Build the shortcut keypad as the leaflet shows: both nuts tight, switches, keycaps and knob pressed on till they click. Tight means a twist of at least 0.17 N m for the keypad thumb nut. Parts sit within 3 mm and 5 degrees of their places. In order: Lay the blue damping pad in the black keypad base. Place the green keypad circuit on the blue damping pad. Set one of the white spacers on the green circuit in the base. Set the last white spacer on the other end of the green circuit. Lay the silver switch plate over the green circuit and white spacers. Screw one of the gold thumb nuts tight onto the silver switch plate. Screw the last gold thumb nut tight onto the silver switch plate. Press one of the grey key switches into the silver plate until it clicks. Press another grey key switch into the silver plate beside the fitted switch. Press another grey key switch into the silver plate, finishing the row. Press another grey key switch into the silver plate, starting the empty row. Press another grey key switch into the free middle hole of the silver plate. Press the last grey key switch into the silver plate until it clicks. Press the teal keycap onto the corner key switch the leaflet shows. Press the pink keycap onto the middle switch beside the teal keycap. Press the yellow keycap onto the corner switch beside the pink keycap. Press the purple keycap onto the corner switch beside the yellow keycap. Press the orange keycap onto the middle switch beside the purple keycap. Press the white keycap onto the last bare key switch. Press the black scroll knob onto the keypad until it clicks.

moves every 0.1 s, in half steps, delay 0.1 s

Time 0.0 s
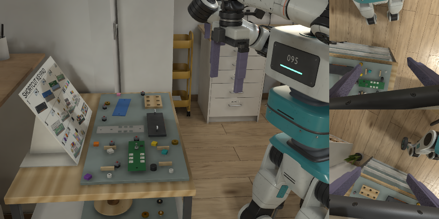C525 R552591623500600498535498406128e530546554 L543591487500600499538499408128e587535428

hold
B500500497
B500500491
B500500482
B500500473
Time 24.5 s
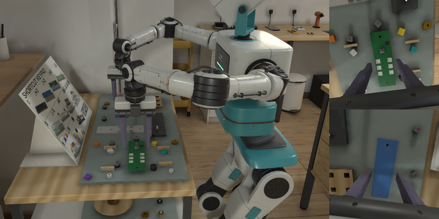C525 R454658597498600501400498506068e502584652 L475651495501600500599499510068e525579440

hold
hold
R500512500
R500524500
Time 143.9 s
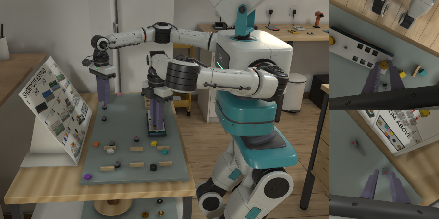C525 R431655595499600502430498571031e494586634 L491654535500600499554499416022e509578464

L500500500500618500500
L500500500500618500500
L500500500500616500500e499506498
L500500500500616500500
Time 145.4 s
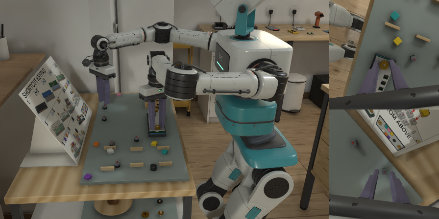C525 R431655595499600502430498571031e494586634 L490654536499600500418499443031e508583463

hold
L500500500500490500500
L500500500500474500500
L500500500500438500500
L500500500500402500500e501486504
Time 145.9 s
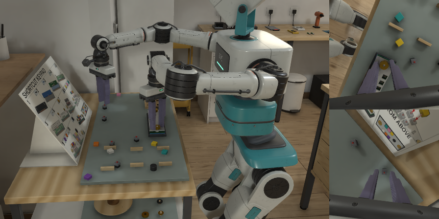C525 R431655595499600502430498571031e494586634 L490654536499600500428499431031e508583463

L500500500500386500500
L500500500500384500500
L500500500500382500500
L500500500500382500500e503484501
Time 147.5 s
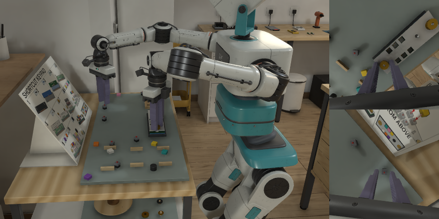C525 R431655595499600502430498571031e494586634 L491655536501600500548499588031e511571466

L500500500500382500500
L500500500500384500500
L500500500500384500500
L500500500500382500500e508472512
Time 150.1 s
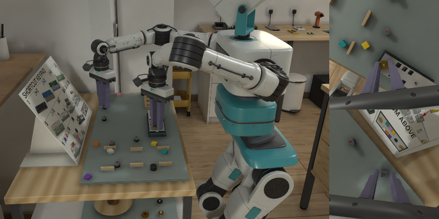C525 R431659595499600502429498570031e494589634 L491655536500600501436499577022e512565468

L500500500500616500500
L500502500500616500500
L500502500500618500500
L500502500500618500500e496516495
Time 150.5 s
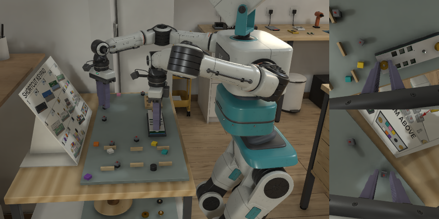C525 R431660595499600502429498570031e494589634 L491655536501600501520499598022e511570466

L500502500500616500500
L500502500500616500500
L500502500500618500500
L500502500500618500500e498514494
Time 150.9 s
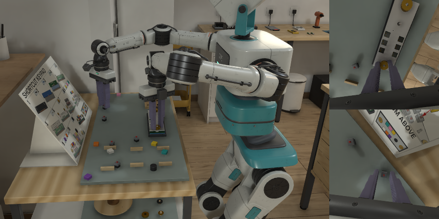C525 R431660595499600502429498570031e494589634 L491655536501600500589499545022e510574465

L499502498500618500500
L499502498500618500500
L499502498500618500500
L499502498500618500500e498510501
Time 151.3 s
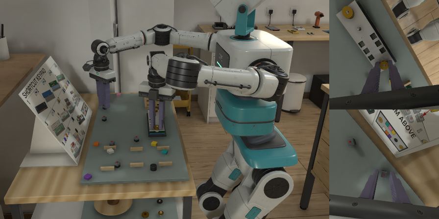C525 R431660595499600502429498570031e494589634 L491655535501600499591499458022e509577464

L500502500500618500500
L503502501500620500500
L502502499500620500500
L500502500500618500500e498508501
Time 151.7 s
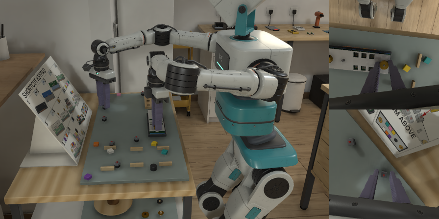C525 R431660595499600502429498570031e494589634 L490655535500600499524499403023e509580463

L500502500500618500504
L500502500500620500504
L500500500500610500500
L498500501500568500504
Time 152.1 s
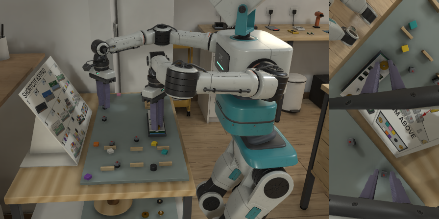C525 R431659595499600502429498570031e494589634 L490655536500600500448500415023e509583463

L498500501501526502504
hold
hold
hold
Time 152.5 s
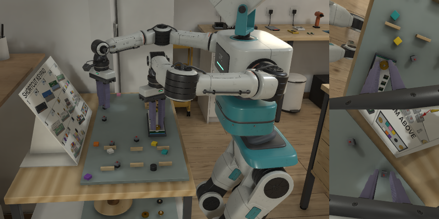C525 R431660595499600502429498570031e494589634 L490655536499600500418499443023e508584463

hold
R500500500500500500492 L500500500500500500514
L500500500500500500508
hold
R500500500500500500492
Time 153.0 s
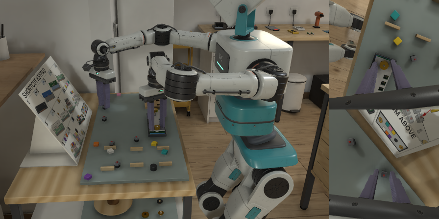C525 R431660595499600502429498570027e494589634 L490655536499600500418499443037e508584463

R500500500500500500492
R500500500500500500492
R500500500500500500494
hold
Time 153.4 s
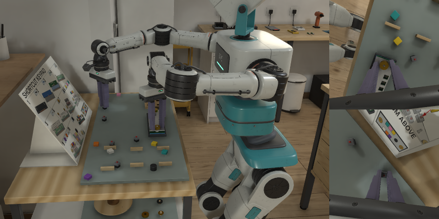C525 R431660595499600502429498570015e494589634 L490655536499600500418499443031e508584463

R500498500500500500494 L500498500
R500492500 L500492500
R500486500 L500482500
R500482500 L502474499
R512480498500494500500 L494474494500496500500
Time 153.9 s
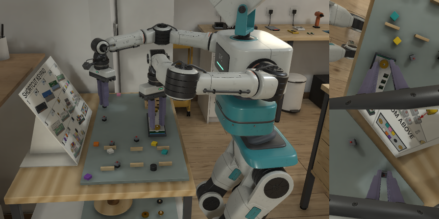C525 R431657595499600502429498570015e494588634 L490652536499600500418499443031e509583463

R529478492500486500500 L476480487500488500500
R554480484500474500500e515476537 L454488476500476500500e505486496
R580484468499462498500 L433496464500464500500e506492492
R596486454499458498500 L417502457500456500500
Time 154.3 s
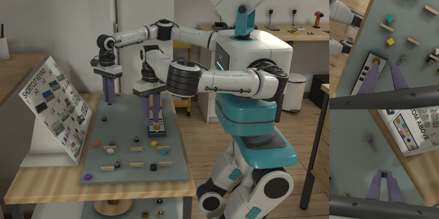C525 R440653592498600502419497558015e496584639 L483648532499600500426499433031e510580462

R599486445499456498500 L412506452500454500500
R597488437499456498500 L410510453498454501500
R592490430499458498500 L410512455498452501500
R590492423501462497500 L419512460499456503500
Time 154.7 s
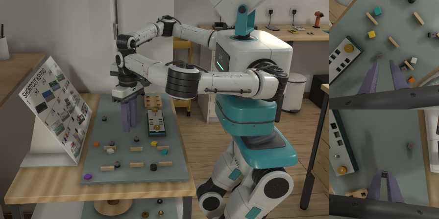C525 R461650580497600501404497529015e499581645 L463650521500600500454500411031e509582461

R588492417501464497500 L431514465499464503500
R582496419499466498500 L449516475501476502500
R568502428499472498500e487490450 L469518485501486502500
R551508444499480498500 L487514494499494503500
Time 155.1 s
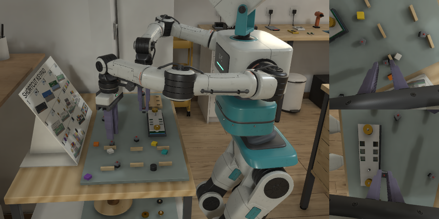C525 R480649562497600501400497502015e496579636 L450653514500600500477500403031e507585466

R531512466497488499500
R516510484497494499500
L499500503500500500500
R499502498
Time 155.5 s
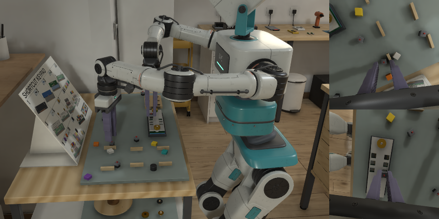C525 R486651556498600501400498494015e494578630 L449654514499600499479499402031e507586466

L500500500
hold
R500502500
R500504500
R499504498500498500500
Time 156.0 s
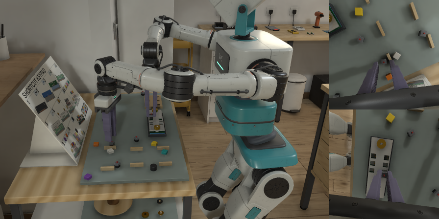C525 R485651556498600501400498494015e494579630 L449654514500600499479499402031e507586466

R499504498
hold
R498502501
R498502501
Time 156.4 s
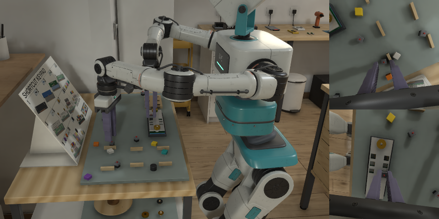C525 R485652556498600501400498493015e494579629 L449654514500600499479499402031e507586466

R499502498
R499504498
R500506500
R500506500
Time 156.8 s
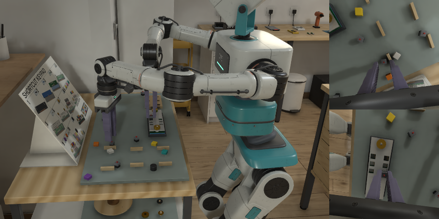C525 R485653556498600501400498493015e494579629 L449654514499600499479499402031e507586466

hold
hold
R500512500 L500512500
R500520500 L500524500
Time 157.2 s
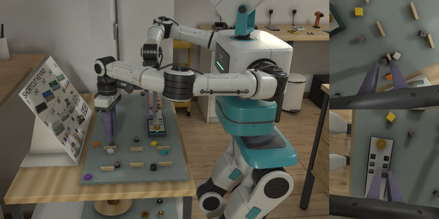C525 R485653556498600501400498493015e494580629 L449655514499600499479499402031e507586466

R500524500 L500524500
R500528500 L500518500
L498512501
hold
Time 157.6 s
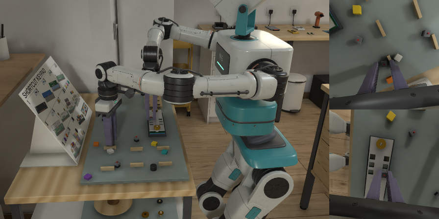C525 R485655556498600501400498493015e494581629 L449659514499600499479499402031e507588466

hold
hold
R500510500
R500502500
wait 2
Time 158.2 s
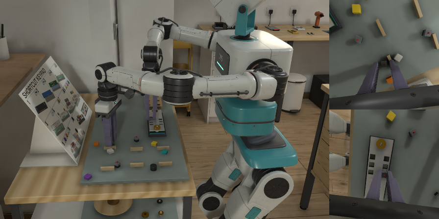C525 R485655556498600501400498493015e494581629 L449659514499600499479499402031e507588466

R500500500500500500515 L502500499500500500492
R500500500500500500509 L500500500
hold
L500500500
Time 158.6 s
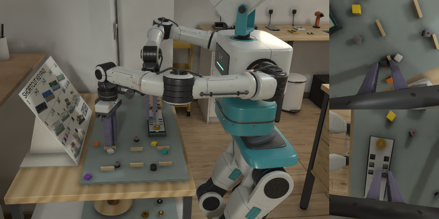C525 R485655556498600501400498493015e494581629 L449659514500600499479499402031e507588466

L500500500500500500492
hold
L500500500500500500494
hold
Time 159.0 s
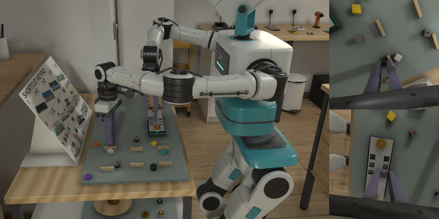C525 R485655556498600501400498493024e494581629 L449659514500600499479499402016e507588466

L500500500500500500494
R500494500 L500494500
R500486500 L500486500
R500476500 L500476500
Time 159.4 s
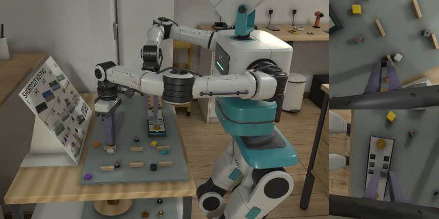C525 R485654556498600501400498493024e494580629 L449658514499600499479499402015e507588466

R496470501500502500500 L502470499500498500500
R483476512500506500500 L511472494500486500500
R464486525500510500500 L522476490500470500500
R435496539500518500500 L538482489500446500500e518478466
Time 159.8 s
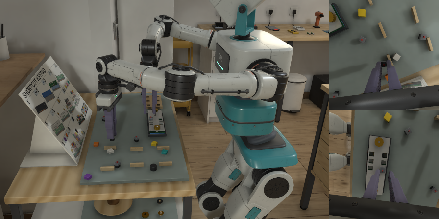C525 R483649557498600501400498496024e495578630 L450652513499600499486499401015e507585465

R413502547500526500500 L552484491499426498500
R399506545500530500500 L558486503501418497500
R392508535500532500500 L560490520501414497500
R388508520501534502500 L557492535499414498500
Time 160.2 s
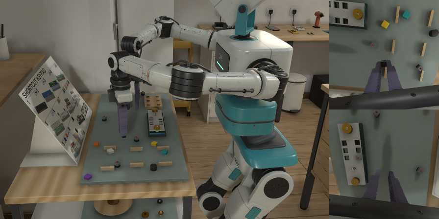C525 R463649567499600501401499516024e495580634 L462649513499600499541500409015e512581457

R389508504501534502500 L552490548499418498500
R403514489501530502500 L550490559500422500500e495474523
R421518481501524504500 L546490567502426499500
R450520483501516504500 L543490576502430499500
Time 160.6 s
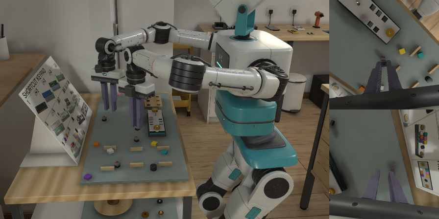C525 R443651567500600501407500537024e492584622 L473647522500600499583499444015e512576459

R473518488501508504500 L539494582502434499500
R489512493 L535498583500442500500
L528502575500450500500
L520510557502464499500
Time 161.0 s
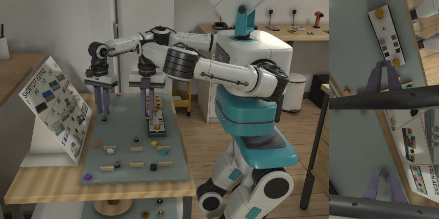C525 R435655565499600502410498544024e491587613 L483646542501600499600499495015e508572471

L512518536502478499500
L506522517502488499500
L502522506
L500514500
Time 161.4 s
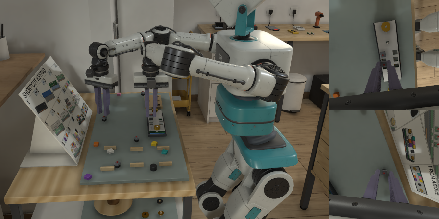C525 R435654565498600502410498544024e491587614 L485650549501600500599499510015e506573478

hold
hold
L500504500
L500506500
L500506500
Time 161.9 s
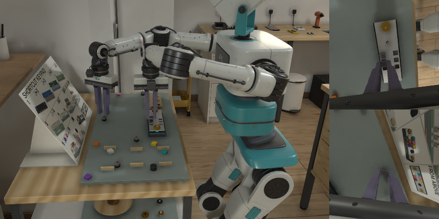C525 R435654565498600502410498544024e491587614 L485651549501600500599499510015e506574478

hold
L500502500
L500504500
hold
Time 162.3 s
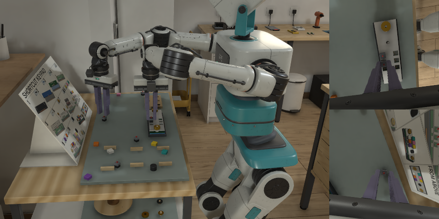C525 R435654565498600502410498544024e491587614 L485652549501600500599499510015e506574478

L500504500
L500506500
L499508498
hold
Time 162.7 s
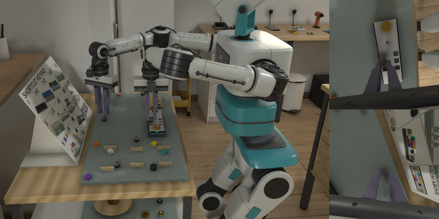C525 R435654565498600502410498544024e491587614 L485652549501600500600499510015e506575478

hold
R500512500500502500500 L500514500
R500524500 L500520500e498504505
R498524501499502498500 L500524500e498504505
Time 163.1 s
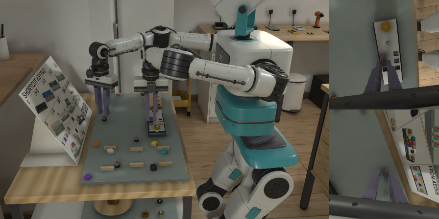C525 R436655565498600502411497545024e491587614 L485653549501600500600499510015e505575478

R497520499 L500528500
R497512499 L500524500
hold
hold
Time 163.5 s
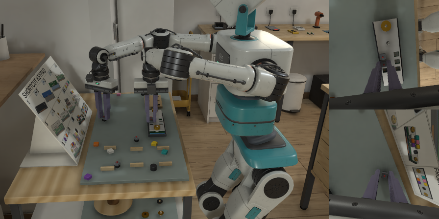C525 R436659564499600502411498546024e491589613 L485654549501600500600499510015e505575478

hold
L499512498
L499504498
L499502498
hold
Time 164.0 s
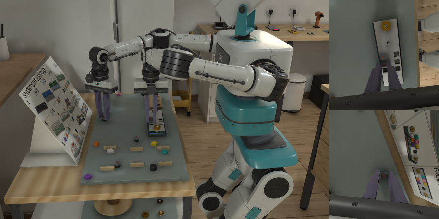C525 R435659565499600502411498546024e491589613 L485655549501600500600499510015e505575478

hold
hold
R500500500500500500492 L500502500498500501515
L500502500498500501509
hold
